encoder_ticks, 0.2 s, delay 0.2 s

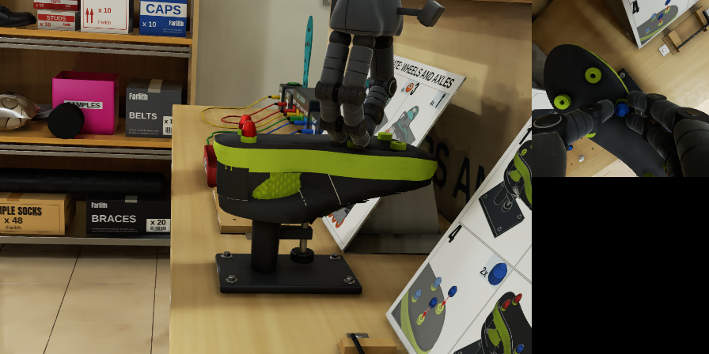R joints 159 18 -146 104 -51 56 -65, 699 -169 209, 0 0 -100, -68 -73 1, 15, tips 0 -19 176, 15 17 178, -15 18 178. Torso joints 326. Base. Camera 473 -968 359, 14 96 -26, 99 -13 7
3860,2247,382,3232,1464,2687,1313,15,0,-19,176,15,17,178,-15,18,178,326,0,0,2048

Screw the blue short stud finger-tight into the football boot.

3863,2246,380,3236,1470,2686,815,14,0,-19,176,15,17,178,-15,18,179,326,0,0,2048
